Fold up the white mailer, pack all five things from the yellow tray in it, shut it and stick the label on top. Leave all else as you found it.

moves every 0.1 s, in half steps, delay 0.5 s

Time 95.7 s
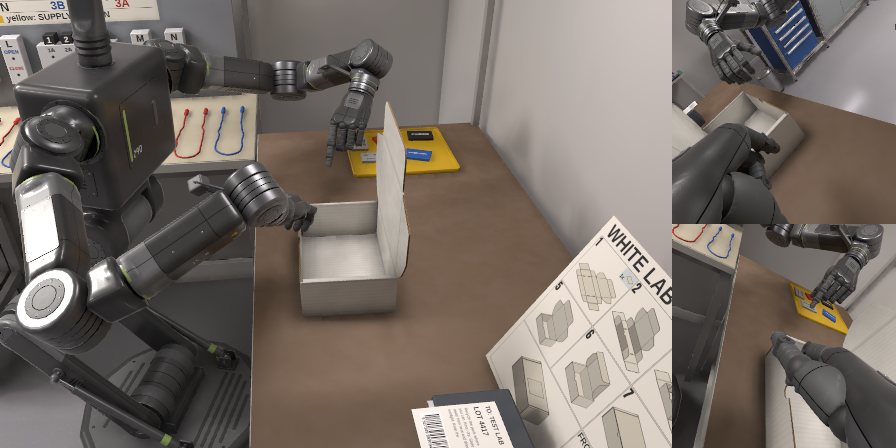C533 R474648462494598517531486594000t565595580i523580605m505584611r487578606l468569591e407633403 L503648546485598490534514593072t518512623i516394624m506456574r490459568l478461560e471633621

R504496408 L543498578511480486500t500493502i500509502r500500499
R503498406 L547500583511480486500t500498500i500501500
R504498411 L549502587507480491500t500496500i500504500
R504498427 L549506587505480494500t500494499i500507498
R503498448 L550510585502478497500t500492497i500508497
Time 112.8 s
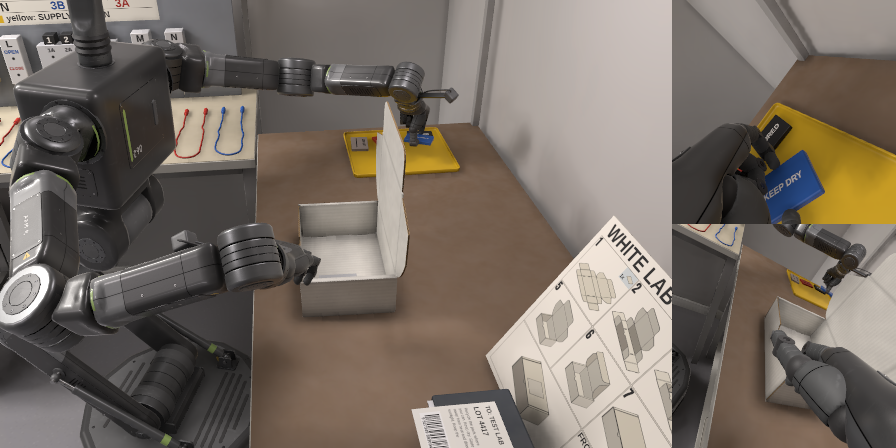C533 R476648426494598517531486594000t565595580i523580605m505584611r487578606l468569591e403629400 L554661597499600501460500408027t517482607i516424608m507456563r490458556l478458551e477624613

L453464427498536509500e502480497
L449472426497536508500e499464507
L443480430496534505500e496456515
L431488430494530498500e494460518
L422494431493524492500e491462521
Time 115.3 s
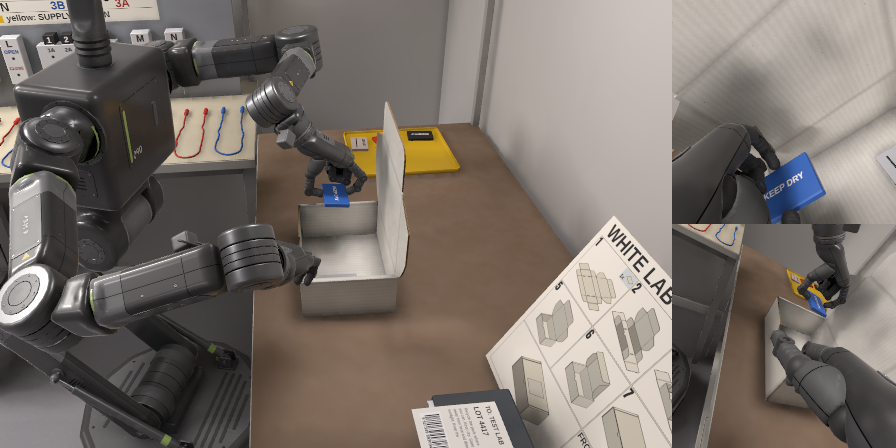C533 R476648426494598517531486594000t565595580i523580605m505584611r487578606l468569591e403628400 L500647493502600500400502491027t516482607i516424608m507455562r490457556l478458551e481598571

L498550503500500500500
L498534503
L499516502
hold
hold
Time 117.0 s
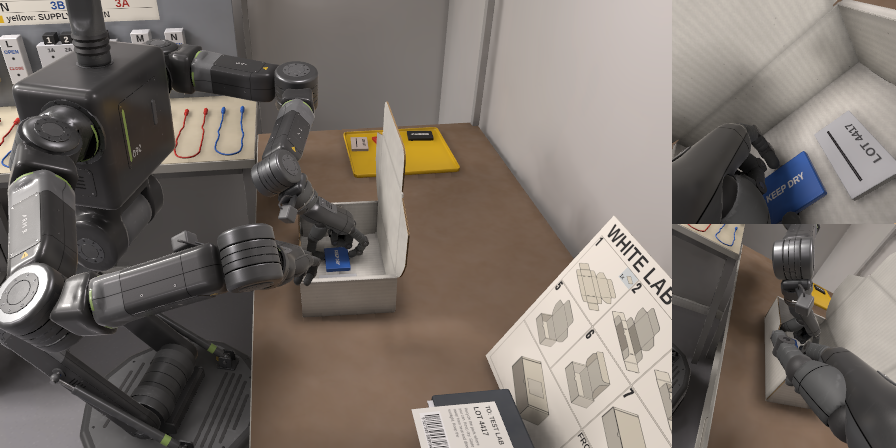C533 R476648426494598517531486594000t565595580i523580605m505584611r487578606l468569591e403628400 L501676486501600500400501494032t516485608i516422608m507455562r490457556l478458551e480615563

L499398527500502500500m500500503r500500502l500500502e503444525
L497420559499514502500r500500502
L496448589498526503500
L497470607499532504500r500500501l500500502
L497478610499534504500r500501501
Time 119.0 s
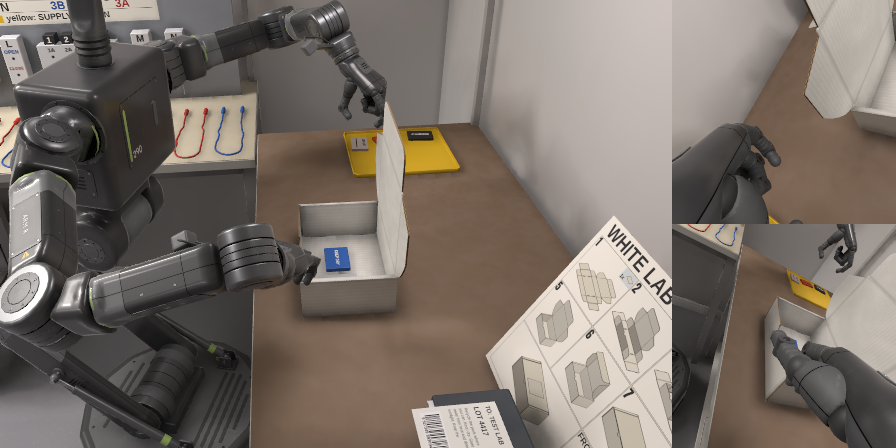C533 R476648426494598517531486594000t565595580i523580605m505584611r487578606l468569591e403628400 L521630554496600501418496557038t515489614i515417615m507456574r490460566l479461560e466602634

L516538602498528496500
L512540601497528498500
L512540601498528499500
L512540601500528497500
L510540600500528497500
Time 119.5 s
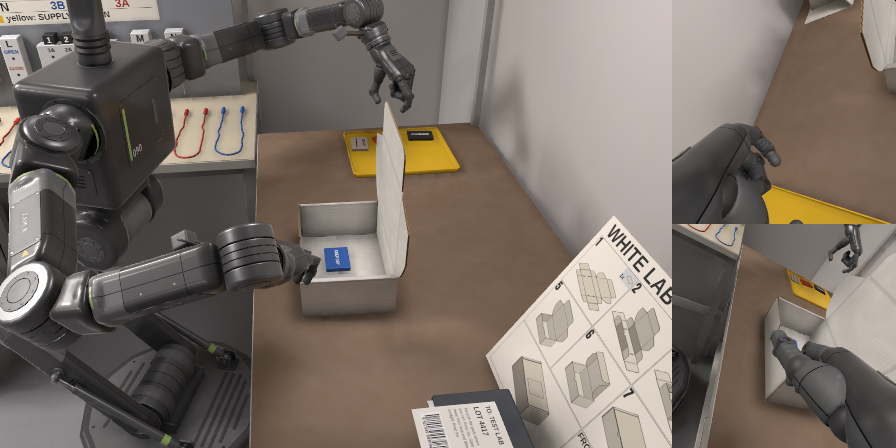C533 R476648426494598517531486594000t565595580i523580605m505584611r487578606l468569591e403628400 L535634578497600501431497572038t515489614i515417615m507456574r490460566l479461560e460607642

L508538593500526497500
L508532580498522499500e516502487
L506524561500518500500
L505514539501512498500
L501504518501506498500
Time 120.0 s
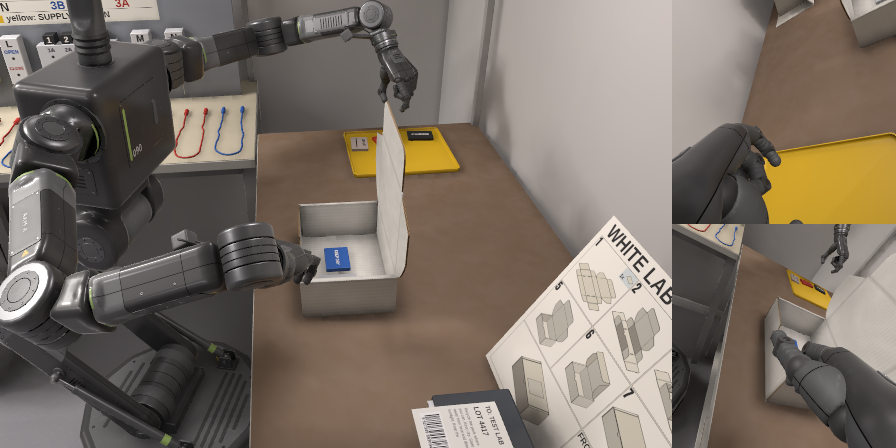C533 R476648426494598517531486594000t565595580i523580605m505584611r487578606l468569591e403628400 L538644602499600500449500586038t515489614i515417615m507456574r490460566l479461560e457611645

L498500506
hold
hold
hold
hold
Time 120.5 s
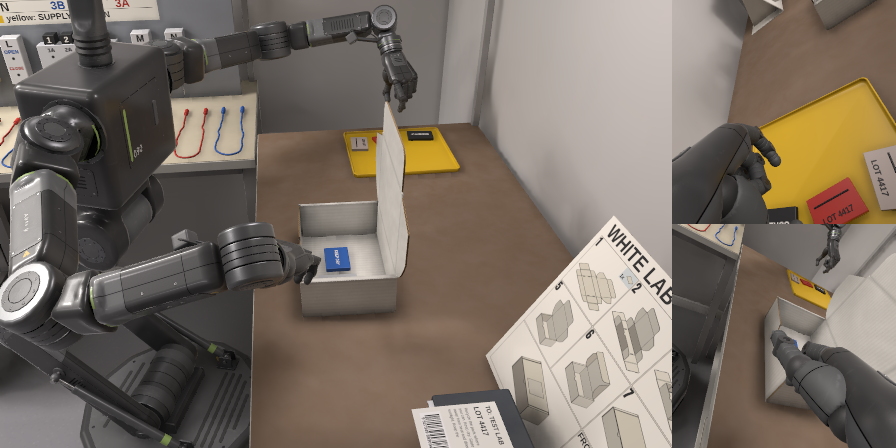C533 R476648426494598517531486594000t565595580i523580605m505584611r487578606l468569591e403628400 L541652622500600498466502594038t515489614i515417615m507456574r490460566l479461560e460613642

L498496499
L500496497
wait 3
L495510493496500499500t500504506i500494508
L492524484491502495500t500509510i500492510
L490538474487502494500t499511509i500490508
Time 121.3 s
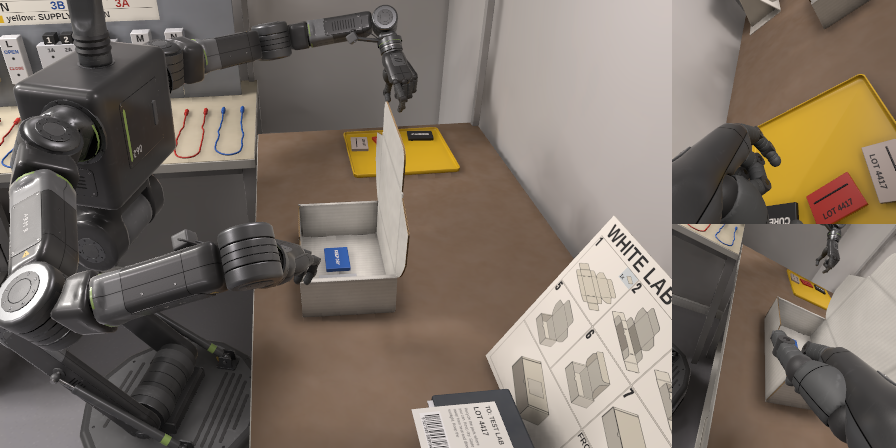C533 R476648426494598517531486594000t565595580i523580605m505584611r487578606l468569591e403628400 L541652622501600499466501594038t515489614i515417615m507456574r490460566l479461560e460613642

L490548471484502495500t500506505
L492556478488500496500t502503502
L494554485492500497500t503502500
L496542492t500502500
L498526496
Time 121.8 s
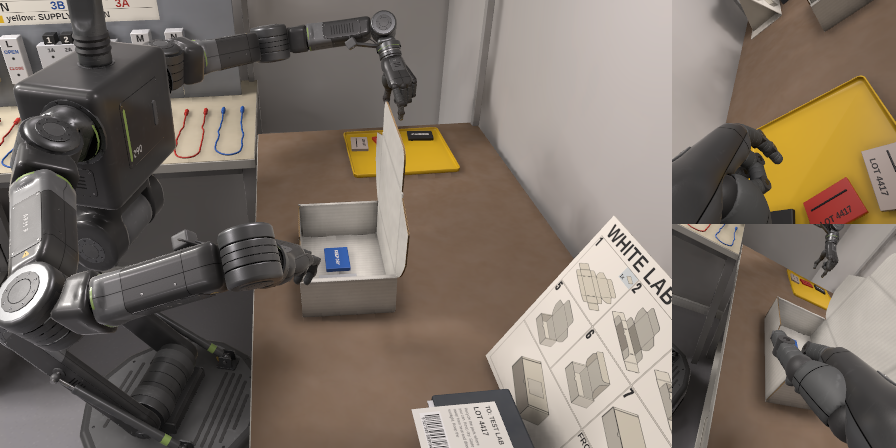C533 R476648426494598517531486594000t565595580i523580605m505584611r487578606l468569591e403628400 L540656619502600495467506594048t515496622i515409624m507456574r490460566l479461560e459615643

L498510499
hold
L499498494
L503498487
L505498481
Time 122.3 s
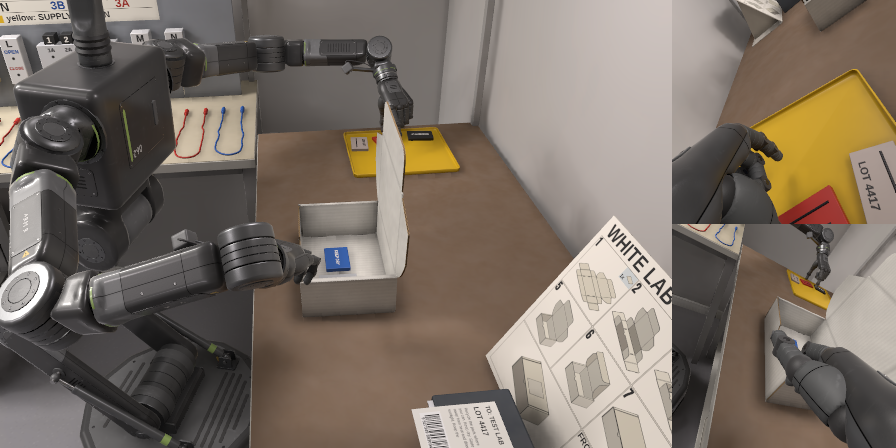C533 R476648426494598517531486594000t565595580i523580605m505584611r487578606l468569591e403628400 L539669614505599487468514594056t516502624i515405625m507456574r490460566l479461560e456622644

L505498481
L504498482
L502498484
L501498488
L501496496
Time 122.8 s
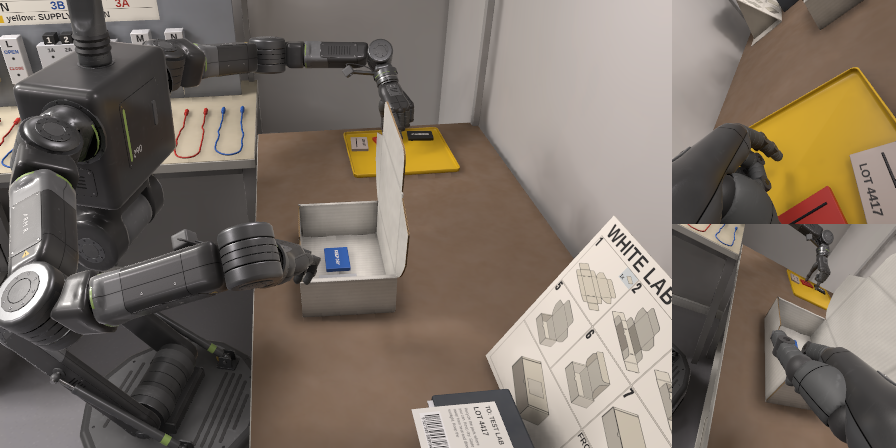C533 R476648426494598517531486594000t565595580i523580605m505584611r487578606l468569591e403628400 L540670612505599487468514594057t515502624i515405625m507456574r490460566l479461560e457623644

L499490502e502490501
L498482506t499497500i500503500
L499472512504500501500t500497501i501504501l500500499
L499464517508500503500t500492501i500509501m500500498r500499498l500500498
L503454525512500504500t500496500i500504497m500500501r500499500l500501500
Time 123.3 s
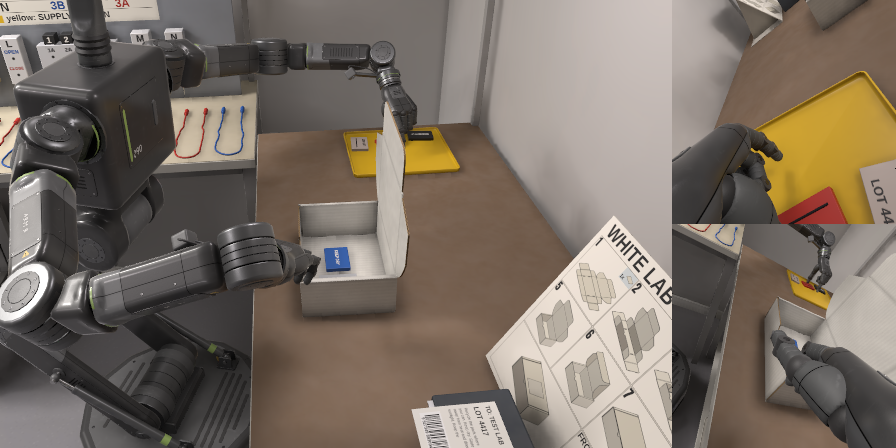C533 R476648426494598517531486594000t565595580i523580605m505584611r487578606l468569591e403628400 L541670609505599487468514594057t515502624i515405625m507456574r490460566l479461560e458623642

L505450529515500504500t500497498i500503496r500500501
L504456524512500504500t500496493i500502492r500500501l500500501
L502468517508500503500t500497493i500503492
L501482508504500501500t500497493i500503493
L498492503t500497495i500500499
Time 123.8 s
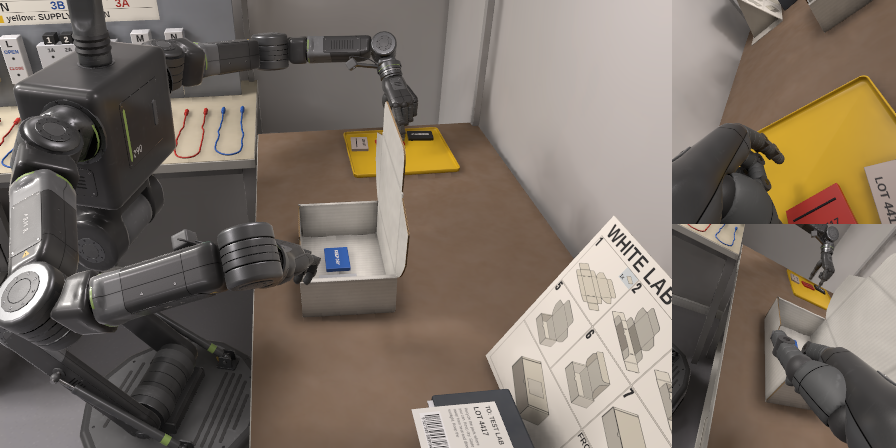C533 R476647426494598517531486594000t565595580i523580605m505584611r487578606l468569591e403628400 L542662613503600492468508594046t515496625i515413626m507456573r490459565l479461559e459619642

L497496500t500495498i500504500m500500499r500500499l501500499
Lt499499498i500500499r500501500l501500500
L498500499t500500498
L494512498500502500500i500498499r500500501
L491526495
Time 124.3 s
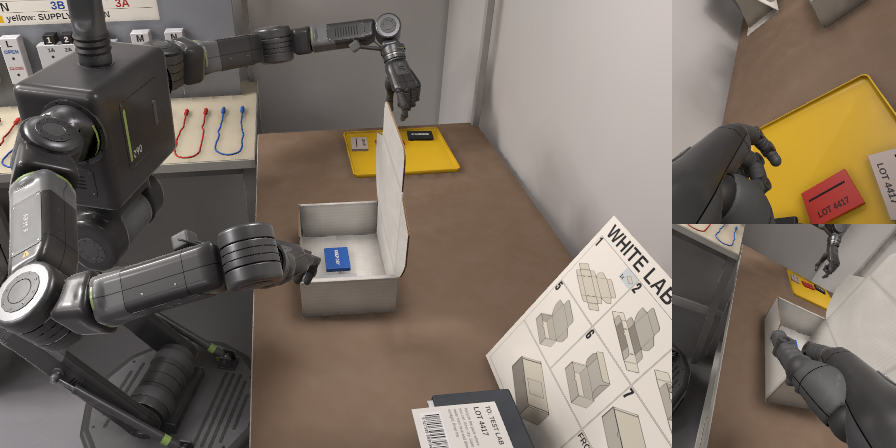C533 R476648426494598517531486594000t565595580i523580605m505584611r487578606l468569591e403628400 L543656617501600498467502595040t515492617i515417615m507456575r490459566l478461560e462615640

L487542494500504500500m500500501
L482554494500506500500
L485560496
L490556497500502500500e495516503
L494544501
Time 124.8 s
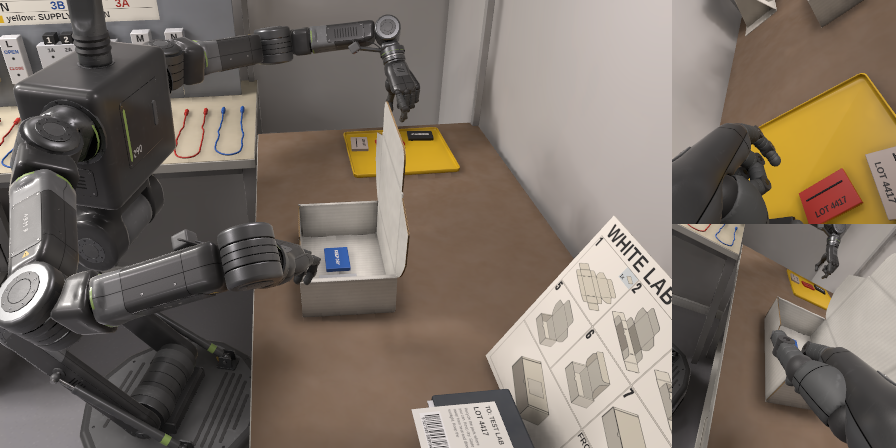C533 R476648426494598517531486594000t565595580i523580605m505584611r487578606l468569591e403628400 L542658617501600499468501595038t515489614i515417615m507456574r490460566l479461560e461615641

L497528500t500498496i500503496
L498518499t501492493i501509493
L498514499t501488493i501512493
L497510500t501489496i501510497
L497508500t500497498i500503498m500500499r500500499
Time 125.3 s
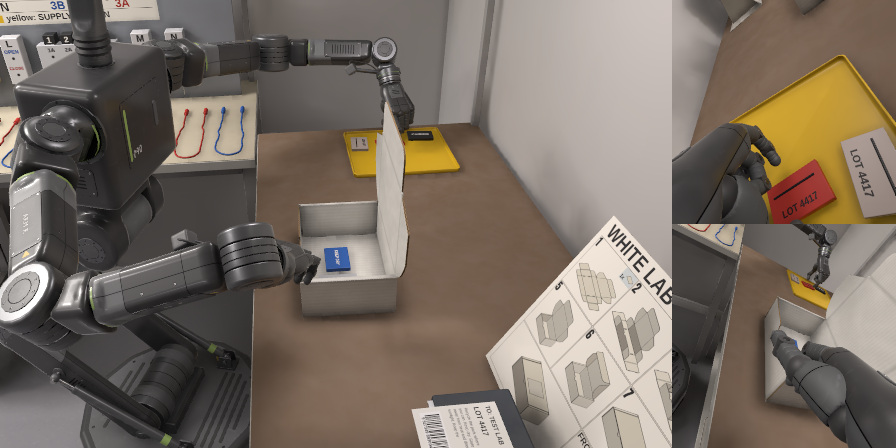C533 R476648426494598517531486594000t565595580i523580605m505584611r487578606l468569591e403629400 L539673616500600499471501596038t515489614i515416615m507456575r490460566l479461560e459621642

Lt501497499i501503499m500500497r500500497l500500498
hold
Lm500500497r500500497l500500497
Lm500500497r500500497
Lm500500497l500500498
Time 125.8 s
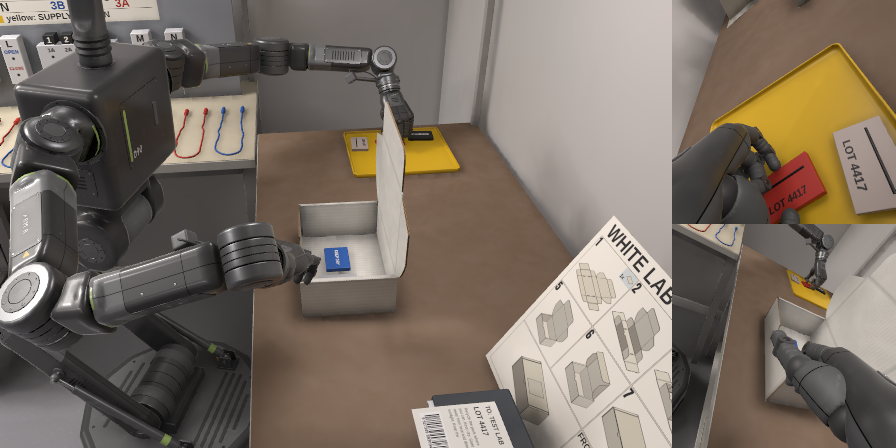C533 R476647426494598517531486594000t565595580i523580605m505584611r487578606l468569591e403628400 L539677615501600498471502596025t516481607i516426608m507456575r490460566l479461560e459623642

hold
Lm500500498r500499498l500499498
hold
L497502500
L497488500
L497472500
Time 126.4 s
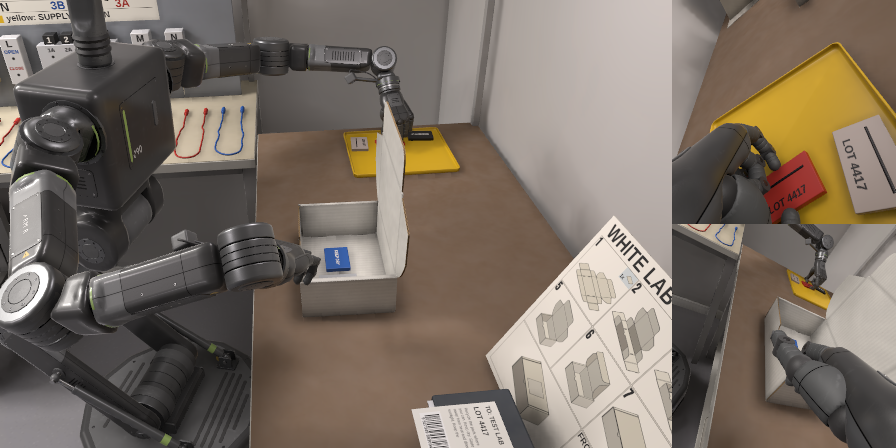C533 R476648426494598517531486594000t565595580i523580605m505584611r487578606l468569591e403629400 L539677615501600498471502596025t517481606i517426607m507456568r490459561l479460555e459623642

L497446500t500496499i500504499m500500499
L498426499500502500500
L498406493t500494499i501506498m500499498r500499498l500499498
L498398480502504501500m500499498
L498406455503506500500i501507498m500500497r500499498e513464490
L498424425t500493498m500500497r499499498l500500498e520468485
L499442405500504500500e522478479
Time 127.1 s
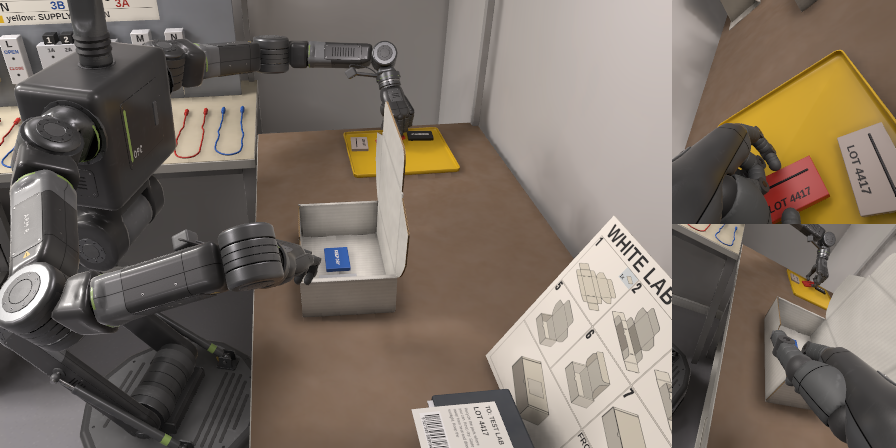C533 R476648426494598517531486594000t565595580i523580605m505584611r487578606l468569591e403628400 L539670616500600499471501596025t517481607i517426608m507456567r490459560l478460554e459620642

L498456396500504500500e523486475
L498462394500504500500e528488468
L497466391500504500500e530488462
L489470392500506500500e526488464
L478474393
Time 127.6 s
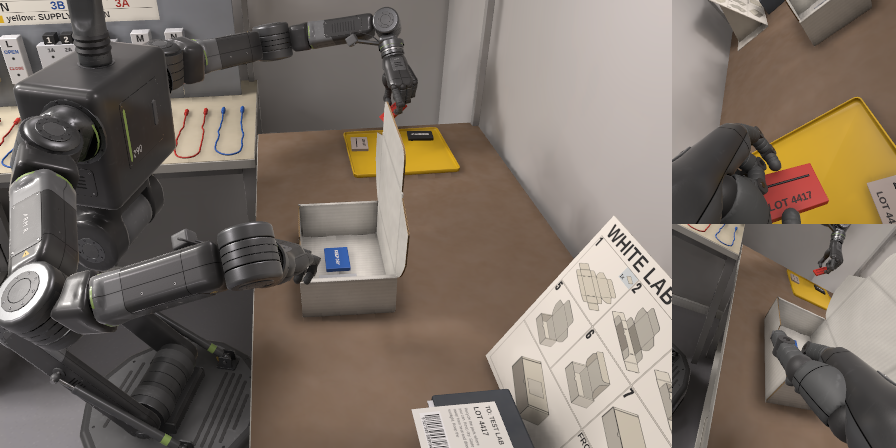C533 R476647426494598517531486594000t565595580i523580605m505584611r487578606l468569591e403628400 L539648606501600500474500597025t517481607i517426608m507456564r490458558l478459552e461612641

L461480398500504500500
L446486404497506500500
L430492414498506499500
L418500423500506500500e495502506
L411506432499506502500e494498508
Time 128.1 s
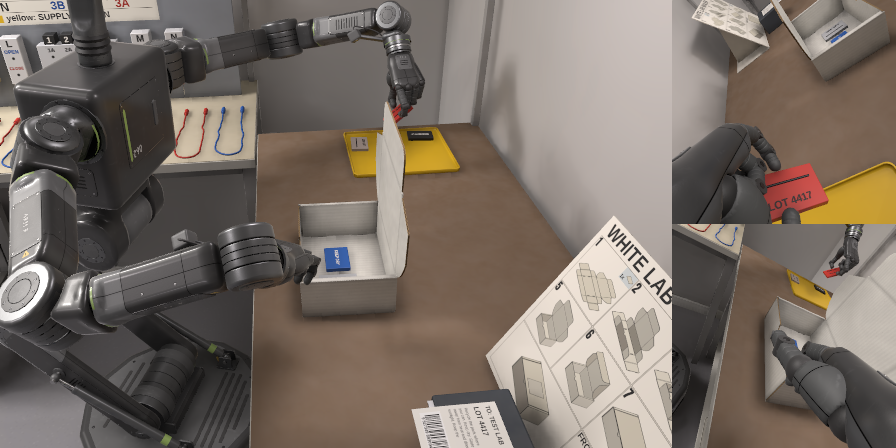C533 R476648426494598517531486594000t565595580i523580605m505584611r487578606l468569591e403628400 L539639578500600500479500598025t517481607i517426608m507455563r490458557l478459551e468609632

L410508434499506502500
L417510427499506502500
L429512419500506500500
L444512407498506499500
L458510398497504500500e535494436
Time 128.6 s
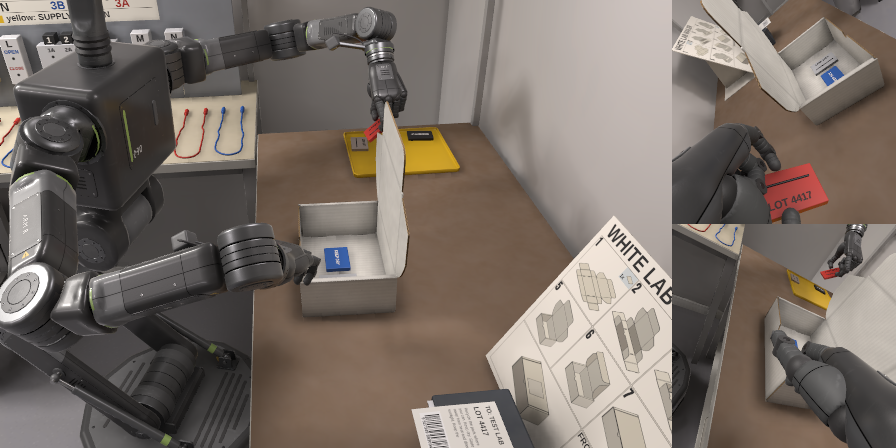C533 R476648426494598517531486594000t565595580i523580605m505584611r487578606l468569591e403628400 L523636553501600501483499599025t517481607i517426608m507455563r490458557l478459551e470609630

L473508392
L489508392498502499500
L497508391498504499500
L500508390
L503506390498502499500e519494395
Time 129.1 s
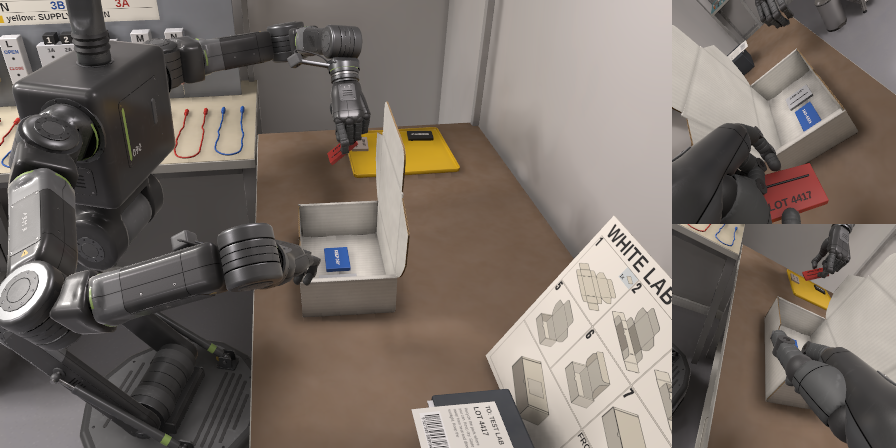C533 R476648426494598517531486594000t565595580i523580605m505584611r487578606l468569591e403628400 L504640532500600501489500599025t517481607i517426608m507455563r490458557l478459551e473609625

L504506391498502499500e511492396
L503508390498504499500e503496393
L503512393
L502532404498502499500
L502556420
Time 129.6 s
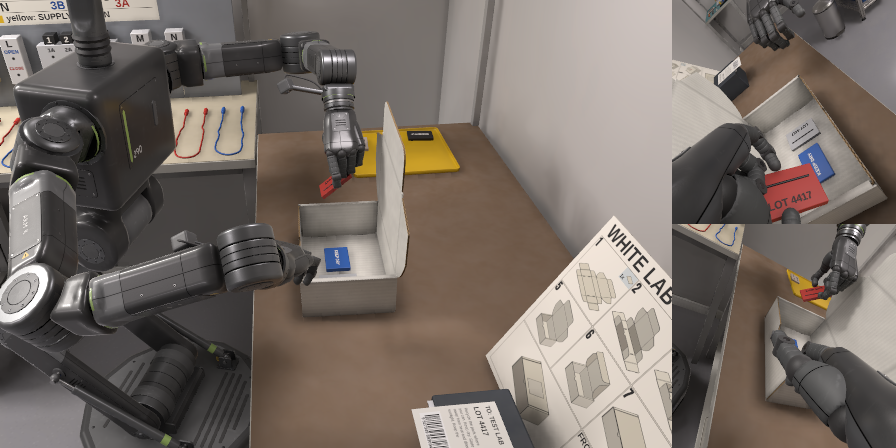C533 R476648426494598517531486594000t565595580i523580605m505584611r487578606l468569591e403628400 L500643502500600500491500600025t517481607i517426608m507455563r490458557l478459551e482609600

L503582454
L501596486
L500590503e496548499
L501576506e496538499
L500554503498500499500e495530496
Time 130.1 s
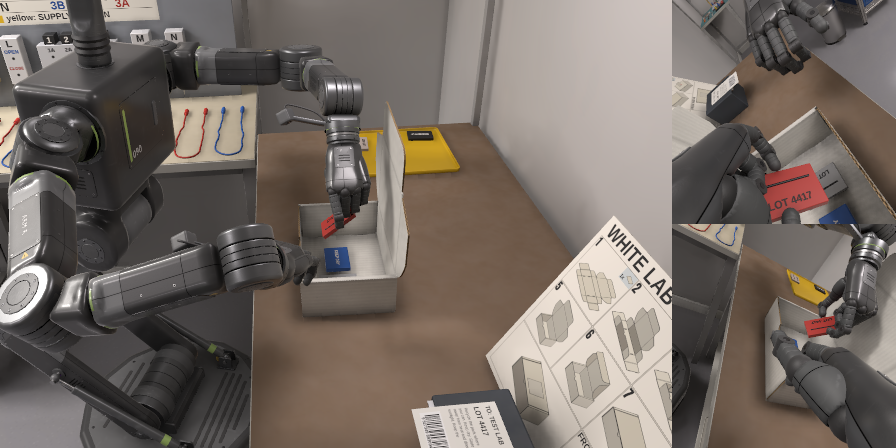C533 R476648425494598517531486594000t565595580i523580605m505584611r487578606l468569591e403628400 L501649471499600500494500600025t517481607i517426608m507455563r490458557l478459551e481611568

L499536502e495520496
L498518503
hold
hold
L499498504t500497499i501504499
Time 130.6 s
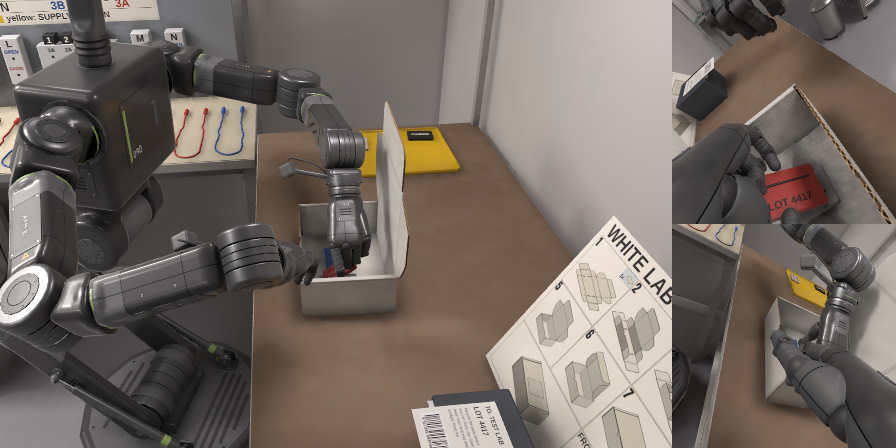C533 R476648426494598517531486594000t565595580i523580605m505584611r487578606l468569591e403628400 L502670467500600499494501600025t517481607i517426608m507455563r490458557l478459551e480621566

L499496502t501500500i500501500
L499492502t500501500i500499500
L498488503t499502500i499498500
L498484503t498503501i499497500
L499482502t499507507i499492506m500501505r500501504l501502502
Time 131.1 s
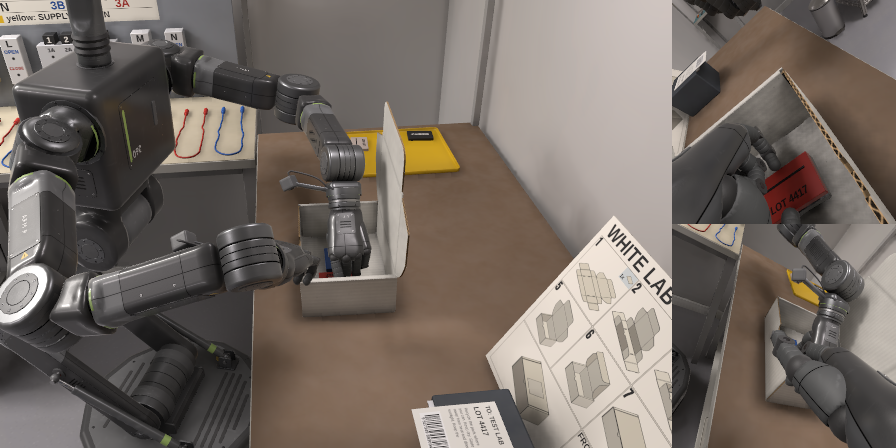C533 R476648426494598517531486594000t565595580i523580605m505584611r487578606l468569591e403628400 L502674466500600499494501600025t517481607i517426608m507455563r490458557l478459551e480623566

L499470502t499506506i499492507m500502507l501502505
L499452502m500502507l501502505
L499428502t500503502m500500506r501502504
L498410506m500499504r500502504l500500502
L497402523500498500500t500501501m500499503l500500502e508444516
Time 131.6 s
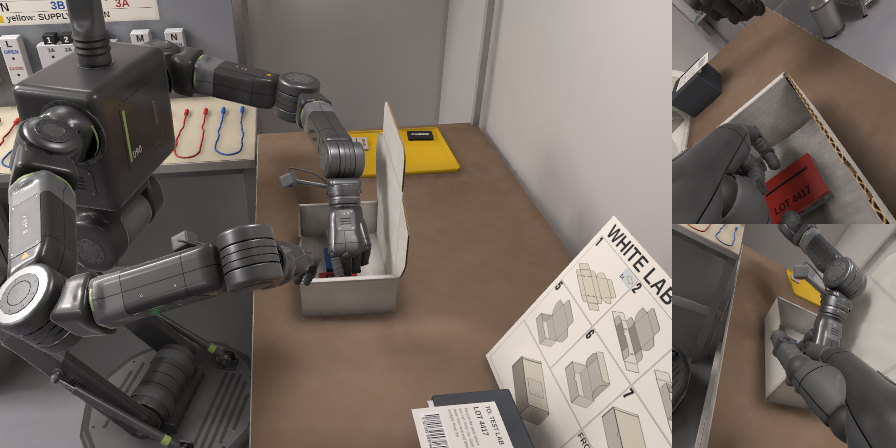C533 R476648426494598517531486594000t565595580i523580605m505584611r487578606l468569591e403628400 L502672466500600499494501600030t516484609i516422609m507456564r490458557l478459551e480622566

L496408543500496500500r500500502
L497434574500490500500r500500502l501500502
L496464599500484500500r500499502
L496482612502482501500m500500501
L495488613502482501500l500500501e496488609
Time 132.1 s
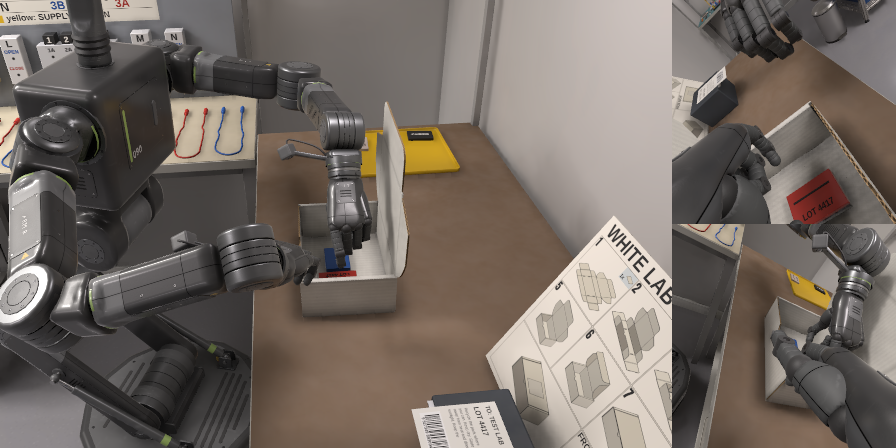C533 R476648426494598517531486594000t565595580i523580605m505584611r487578606l468569591e403628400 L502653468500600499494501600039t516490614i515416615m507457573r490461564l478461557e481612568

L494490610502482501500e489486604
L494490610502482501500e481490605
L495488613502482501500
L496488612502484501500
L500488612502484501500
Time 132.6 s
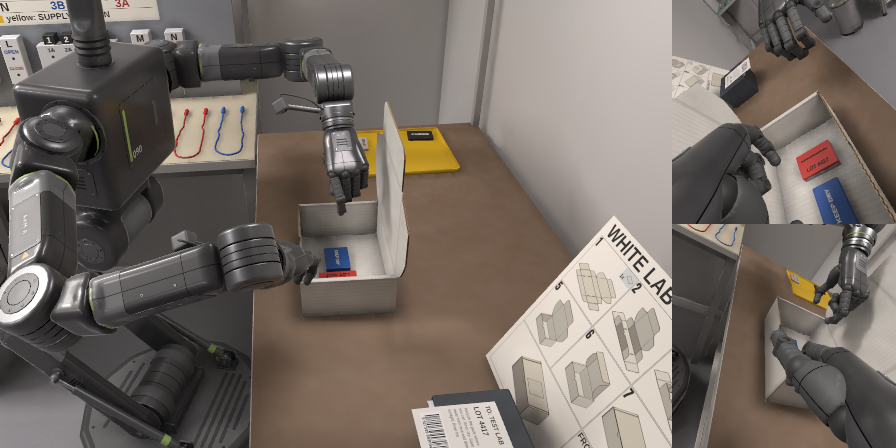C533 R476648426494598517531486594000t565595580i523580605m505584611r487578606l468569591e403628400 L501644489501600499482501598038t515490614i515416615m507457574r490460566l479461559e483607587

L507488610502482501500
L515488604502478501500
L521488596502472501500e457492568
L529488582500468500500e461492556
L537486573500466500500e470494538
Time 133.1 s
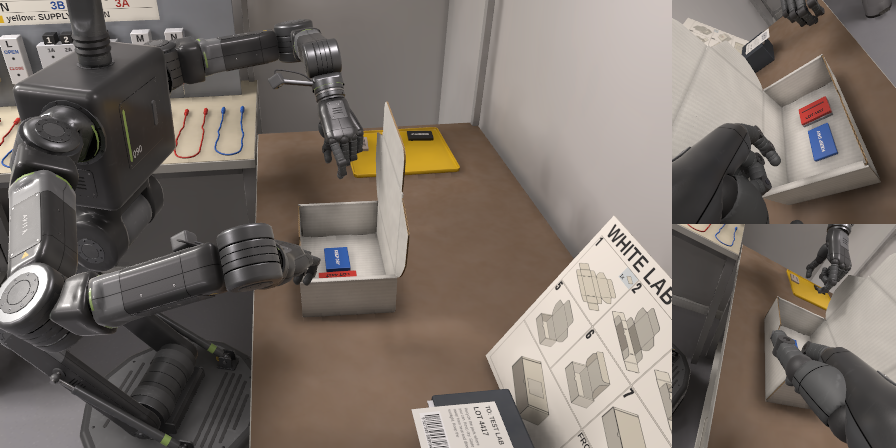C533 R476648426494598517531486594000t565595580i523580605m505584611r487578606l468569591e403628400 L500641522501600500465501594038t515490614i515416615m507457574r490460566l479461560e475605620

L542488569502464501500e476492527
L546488567500462500500
L542492569500462500500
L534498573500464500500
L528504584502464501500
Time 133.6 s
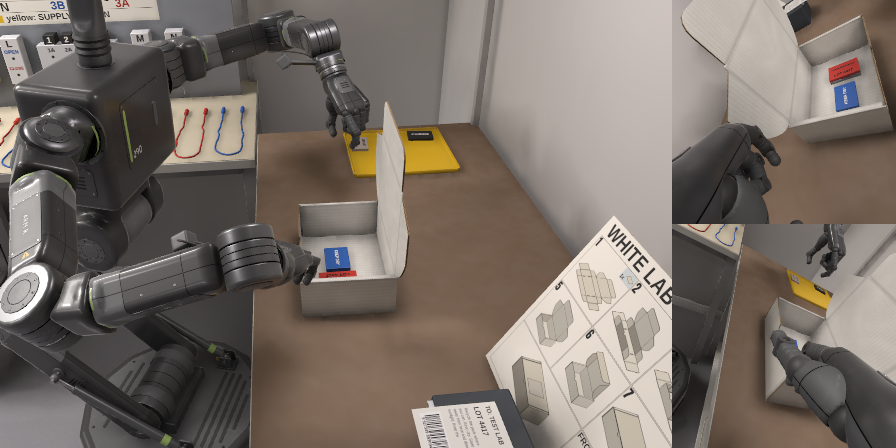C533 R476648426494598517531486594000t565595580i523580605m505584611r487578606l468569591e403629400 L506638543500600500444501583038t515490614i515416615m507457574r490460566l479461560e466605635

L521512596503464502500
L512518601502466504500
L504524605502466504500
L497528607502466504500
L492530606503468505500
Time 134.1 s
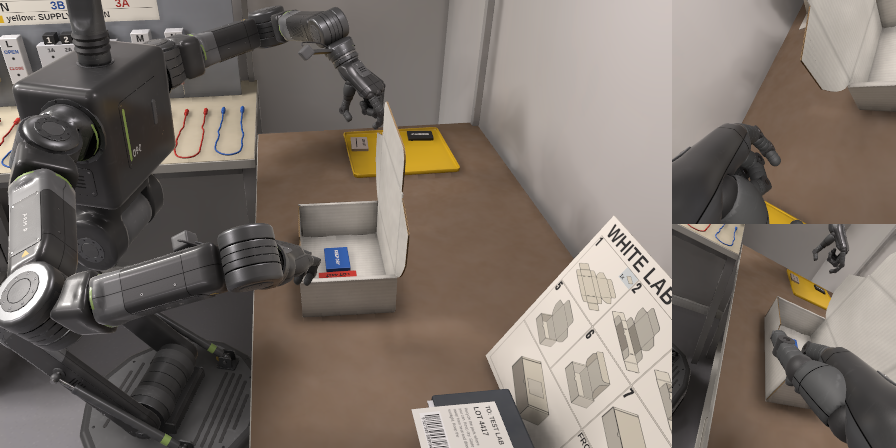C533 R476648426494598517531486594000t565595580i523580605m505584611r487578606l468569591e403628400 L517637562500600500420500559038t515490614i515416615m507457574r490460566l479461560e459604643

L494530605502468507500
L494530605502466507500
L493526596502468504500
L494524585502472504500
L496518563502480504500
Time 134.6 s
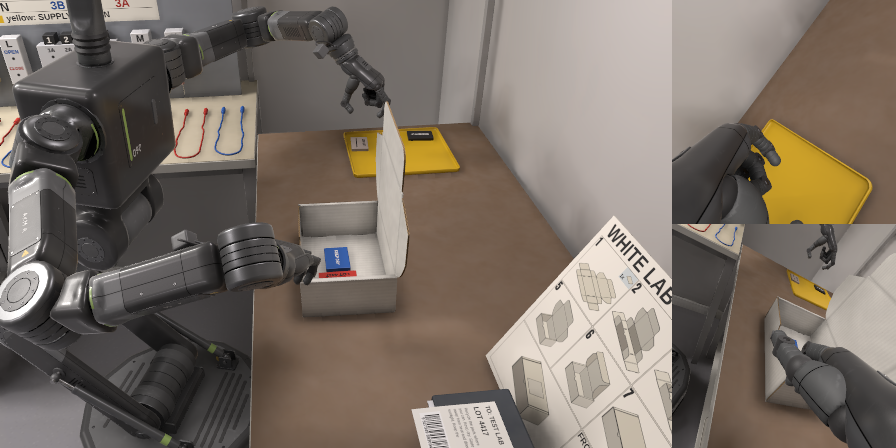C533 R476648426494598517531486594000t565595580i523580605m505584611r487578606l468569591e403628400 L519643589495600500405496531038t515490614i515416615m507457574r490460566l479461560e447607653

L498510542503488502500
L497504520502494501500
L498500506
hold
hold
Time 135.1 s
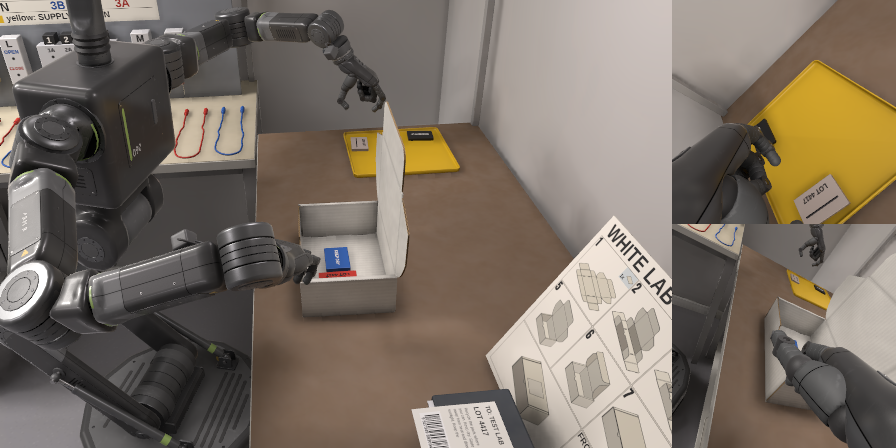C533 R476647426494598517531486594000t565595580i523580605m505584611r487578606l468569591e403628400 L518651615490600500401490504038t515490614i515416615m507457574r490460566l479461560e434609660

L507512495500500490500t500504506i500495509
L514526488501500480500t500509510i500492511
L518538484501500473500t499510509i500490508
L521544483501500470500i500494503
L517550485499500476500t502503501
L511554489500500484500t503502500
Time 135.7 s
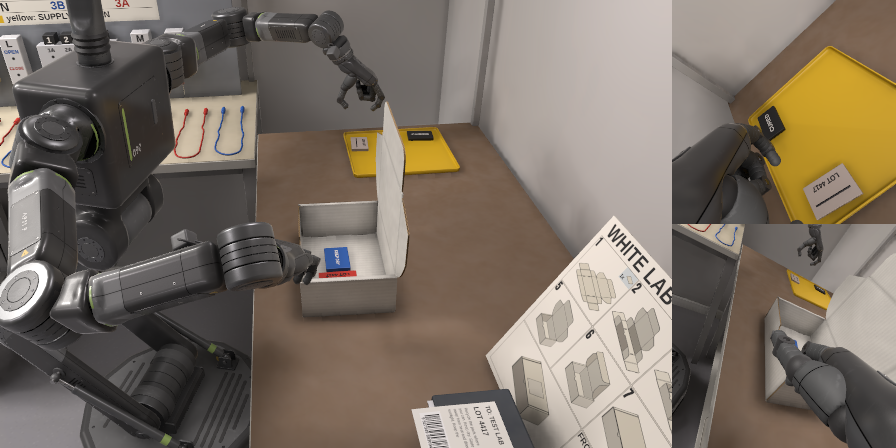C533 R476647426494598517531486594000t565595580i523580605m505584611r487578606l468569591e403628400 L518652619489599500401489500038t515490614i515416615m507457574r490460566l479461560e432609661

L505546494t501502500
L500530497t498501500
L499514502t498500500
L502504501t499500500
L512498501
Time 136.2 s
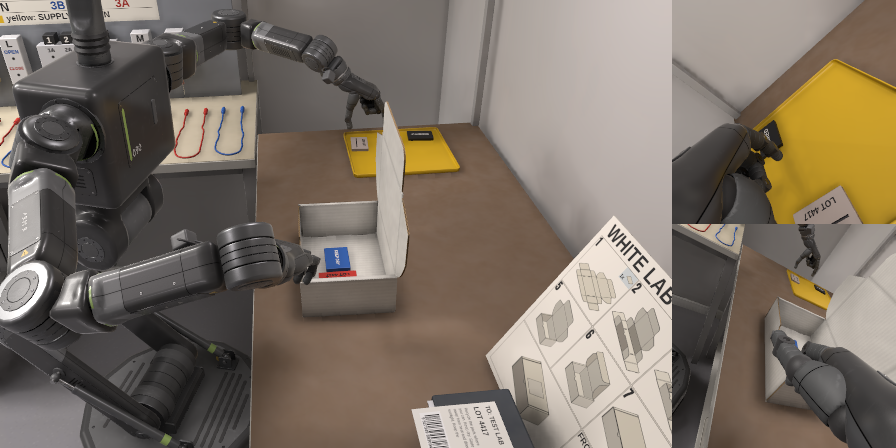C533 R476647426494598517531486594000t565595580i523580605m505584611r487578606l468569591e403628400 L524664615512599500401512500055t516500624i515404626m507457574r490460566l479461560e430611662

L520498501
L527498498
L528498500e521494493
L528498500e523494490
L526498500t500498501e520500491
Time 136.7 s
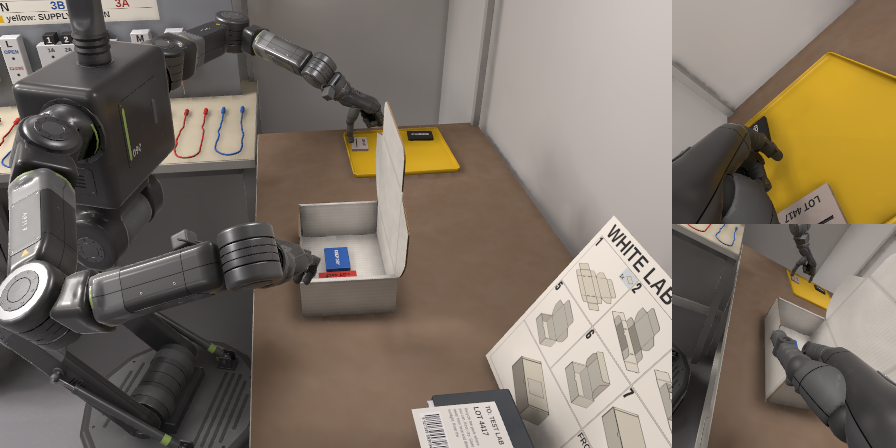C533 R476647426494598517531486594000t565595580i523580605m505584611r487578606l468569591e403628400 L524670614514599500401514500056t515502624i515404626m507457574r490460566l479461560e431612661

L514500501
L504498501
L497492500t500498500
L494482501t500498500i500502500
L491472505499500507500t500497500i500504500
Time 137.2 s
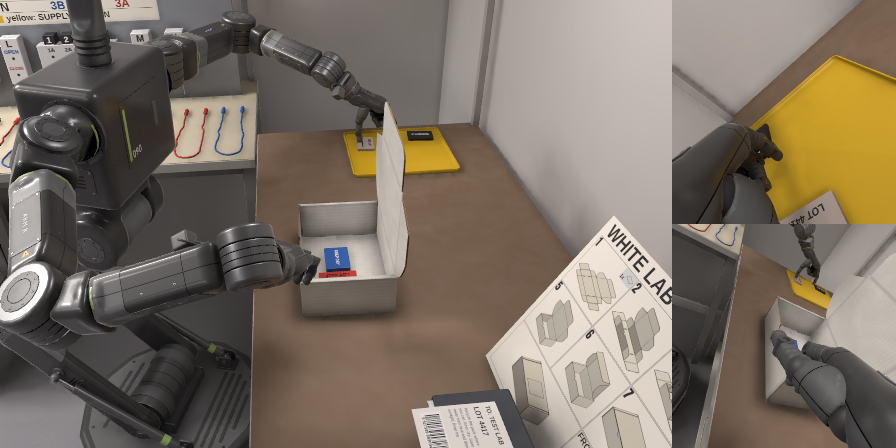C533 R476648426494598517531486594000t565595580i523580605m505584611r487578606l468569591e403628400 L532670614514599500401514500057t515502624i515404626m507457574r490460566l479461560e437612659

L484464510500500516500t500498500i500502500
L479456514500500523500t500493501i500506501m500500498r500500498l500499498
L476448514499500527500t500497500i500503499m499500500r500500499l500499500
L480456512500500526500t500495496i500508490
L485468509501500518500t500494489i500505490m500500501r500500501l501500501
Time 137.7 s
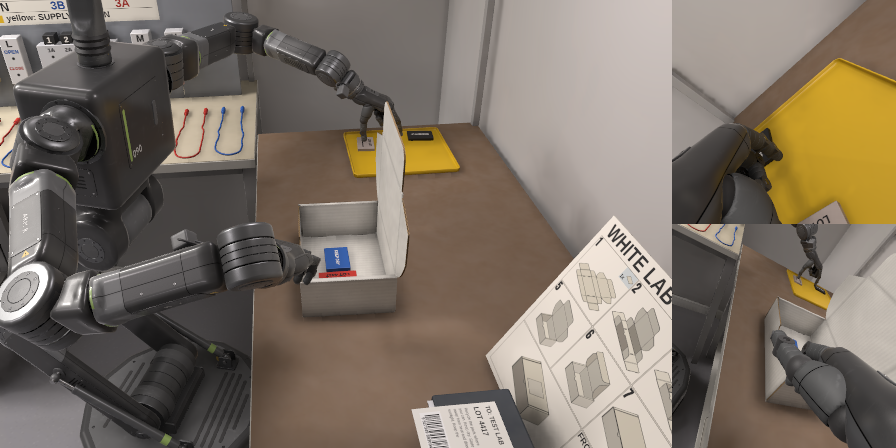C533 R476648426494598517531486594000t565595580i523580605m505584611r487578606l468569591e403628400 L533668614514599500401514500056t515501625i515405626m507457574r490460566l479461560e437612659

L492484504500500510500t500497493
Lt500498494i500500496
Lt500498499i500502499
Lt500499497i500501499
L498500499500500497500t499501501i500497505
